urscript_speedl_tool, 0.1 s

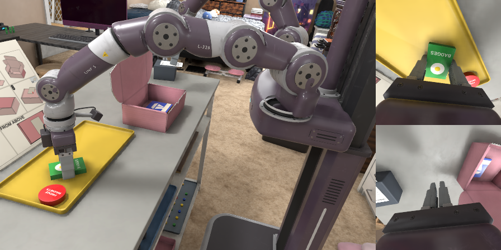R -31 338 1208, -19 97 -17, 10 -15 -98, 10. L -273 466 579, 0 100 0, 48 0 -88, 53. Base. Camera 1283, 5 47 88, 100 -10 0

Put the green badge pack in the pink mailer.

speedl(in_tool([0.000, 0.000, 0.000, 0.00, 0.00, 0.00]), a=5) # right
rq_move(228) # right
speedl(in_tool([0.009, -0.005, -0.109, -0.01, -0.09, 0.00]), a=5) # left
rq_move(123) # left
set_base([0.000, 0.000, 0.00])
